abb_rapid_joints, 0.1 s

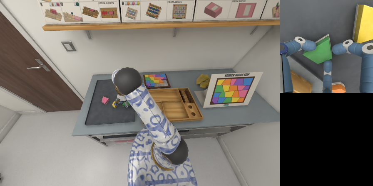R joints -45 43 -16 102 18 38 -9, 459 256 27, 0 0 -100, 89 46 0, 38, tips 0 -30 134, 18 11 130, -24 17 134. Torso joints 588. Base. Camera 15 147 745, 61 -4 -79, -6 -100 0
MoveAbsJ [-45.0,42.9,-16.3,101.5,17.9,38.2,-8.8], vmax, fine, tool0;
g_MoveTo 37.8;
Set_thumb [0.0,-30.4,133.9];
Set_index [18.2,10.5,129.6];
Set_middle [-23.7,17.2,133.6];
Set_torso [588.1];
Set_base [0.0,0.0,0.0];

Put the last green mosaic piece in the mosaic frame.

g_MoveTo 21.5;
Set_thumb [0.0,-21.1,129.1];
Set_index [15.3,9.4,128.1];
Set_middle [-17.1,8.8,129.0];
